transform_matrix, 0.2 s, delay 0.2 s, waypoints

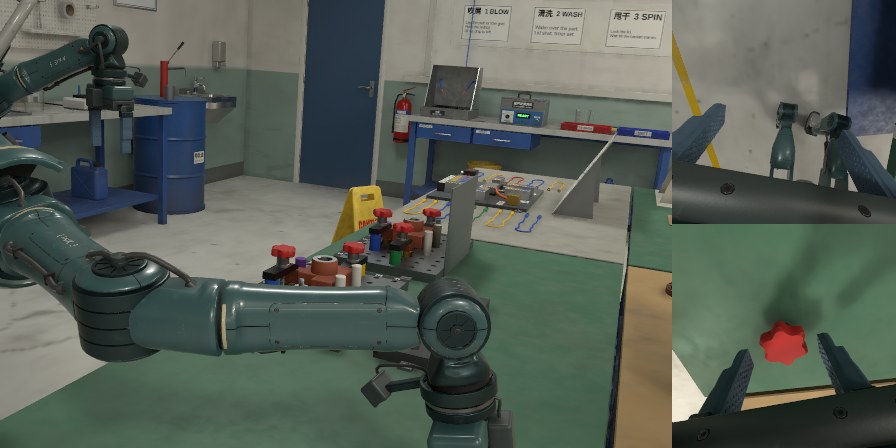R 222 -812 45, 9 -19 -98, 90 44 0, 64. L 424 225 264, 0 0 -100, 0 -100 0, 110. Base. Camera -293 -1078 467, 72 65 -24, 68 -73 7
right matrix: -0.435 0.896 0.090 0.222 0.876 0.444 -0.186 -0.812 -0.206 -0.002 -0.978 0.045; gripper: 0.064
left matrix: 1.000 0.000 0.001 0.424 0.000 -1.000 -0.001 0.225 0.001 0.001 -1.000 0.264; gripper: 0.110
base: 0.000 0.000 0.000

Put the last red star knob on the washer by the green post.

right matrix: -0.434 0.896 0.092 0.223 0.876 0.444 -0.188 -0.816 -0.210 -0.001 -0.978 0.032
left matrix: 1.000 0.000 0.000 0.425 0.000 -1.000 -0.001 0.225 0.000 0.001 -1.000 0.263
